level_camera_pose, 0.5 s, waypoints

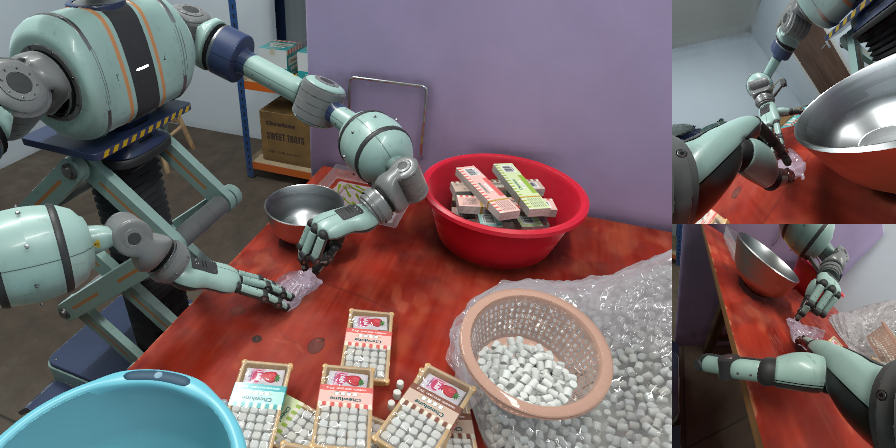R -185 593 613, 4 100 -6, 95 -1 30, 96, tips 109 6 79, 27 145 94, 4 158 96, -18 145 97. L -42 550 696, -38 91 -20, 80 42 41, 0, tips 16 -38 125, 21 -58 124, 6 -44 74, -10 -41 66. Camera 575, 0 55 83, 100 0 0
R454648403504600494595499530096t500500500i500500500m500500500r500500500 L490638424462591480580542541000t500500500i500500500m500500500r500500500

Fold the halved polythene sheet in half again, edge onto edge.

R453649403501600493595501530096i500498503m500496506r500499500 L490638424462591480580543541005t500499500i501485501
